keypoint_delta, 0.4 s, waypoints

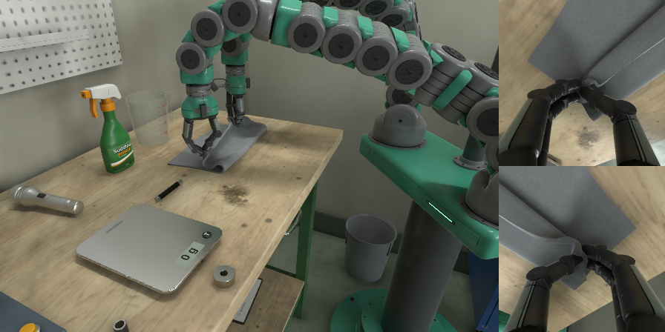R -46 377 1016, 0 100 1, -37 -1 93, 0, tips 0 -6 142, 12 7 145, -12 8 145. L -128 376 797, -1 100 0, 93 0 37, 0, tips 0 5 141, 12 -8 145, -12 -9 145. Camera 422, -1 48 88, 100 1 0

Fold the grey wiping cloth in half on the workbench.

R476506511499500500499500500t500521488i500482490m500480490 L478506509496500500496500500t500481488i500519490m500521490
